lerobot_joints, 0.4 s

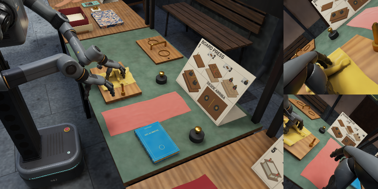R joints -33 58 14 130 52 -54 11, 420 -419 183, 0 -1 -100, 99 14 0, 96, tips 16 -12 122, 29 106 123, 6 107 125, -18 107 121. L joints 47 4 -79 67 8 -72 94, 553 -122 40, 2 0 -100, -99 -13 -2, 89, tips 17 8 123, 28 -97 125, 6 -98 124, -17 -97 121. Torso joints 782. Base. Camera 377 -1291 899, 21 73 -65, 96 -29 -1
{"right_j1.pos": -33.0, "right_j2.pos": 58.4, "right_j3.pos": 14.3, "right_j4.pos": 129.5, "right_j5.pos": 51.8, "right_j6.pos": -54.3, "right_j7.pos": 11.0, "right_grip.pos": 100, "right_thumb_x.pos": 16.4, "right_thumb_y.pos": -12.5, "right_thumb_z.pos": 121.9, "right_index_x.pos": 29.1, "right_index_y.pos": 105.9, "right_index_z.pos": 123.1, "right_middle_x.pos": 5.6, "right_middle_y.pos": 106.9, "right_middle_z.pos": 124.5, "right_ring_x.pos": -18.0, "right_ring_y.pos": 107.1, "right_ring_z.pos": 121.4, "left_j1.pos": 46.9, "left_j2.pos": 3.8, "left_j3.pos": -78.9, "left_j4.pos": 66.6, "left_j5.pos": 7.6, "left_j6.pos": -72.4, "left_j7.pos": 94.2, "left_grip.pos": 93, "left_thumb_x.pos": 17.3, "left_thumb_y.pos": 8.2, "left_thumb_z.pos": 122.6, "left_index_x.pos": 28.1, "left_index_y.pos": -96.6, "left_index_z.pos": 124.8, "left_middle_x.pos": 5.6, "left_middle_y.pos": -98.3, "left_middle_z.pos": 124.3, "left_ring_x.pos": -17.0, "left_ring_y.pos": -96.7, "left_ring_z.pos": 121.4, "t1.pos": 782.0, "forward.pos": 0.0, "left.pos": 0.0, "turn_left.pos": 0.0}

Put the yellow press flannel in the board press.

{"right_j1.pos": -32.8, "right_j2.pos": 58.5, "right_j3.pos": 14.2, "right_j4.pos": 129.4, "right_j5.pos": 51.9, "right_j6.pos": -54.3, "right_j7.pos": 11.0, "right_grip.pos": 100, "right_thumb_x.pos": 16.6, "right_thumb_y.pos": -12.5, "right_thumb_z.pos": 121.3, "right_index_x.pos": 29.4, "right_index_y.pos": 105.9, "right_index_z.pos": 123.0, "right_middle_x.pos": 5.6, "right_middle_y.pos": 106.8, "right_middle_z.pos": 124.3, "right_ring_x.pos": -17.8, "right_ring_y.pos": 106.3, "right_ring_z.pos": 121.4, "left_j1.pos": 47.1, "left_j2.pos": 3.4, "left_j3.pos": -78.9, "left_j4.pos": 64.9, "left_j5.pos": 7.8, "left_j6.pos": -71.3, "left_j7.pos": 94.1, "left_grip.pos": 100, "left_thumb_x.pos": 17.1, "left_thumb_y.pos": 16.8, "left_thumb_z.pos": 120.2, "left_index_x.pos": 28.4, "left_index_y.pos": -103.7, "left_index_z.pos": 124.8, "left_middle_x.pos": 5.6, "left_middle_y.pos": -109.9, "left_middle_z.pos": 124.4, "left_ring_x.pos": -17.3, "left_ring_y.pos": -104.4, "left_ring_z.pos": 121.4, "t1.pos": 781.8, "forward.pos": 0.1, "left.pos": 0.0, "turn_left.pos": 0.0}
